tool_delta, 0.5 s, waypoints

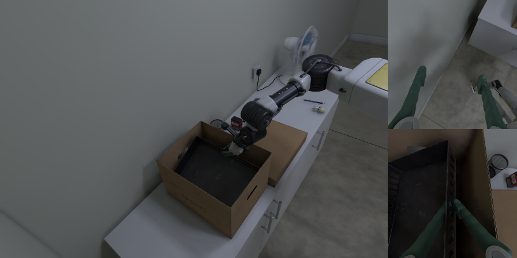R 56 834 743, -38 83 40, 51 -17 84, 2. L 376 494 -216, -41 91 4, 34 11 93, 124. Camera 1018, -7 67 74, 99 11 0

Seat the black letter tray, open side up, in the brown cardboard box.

R447494579492502516498 L500500499
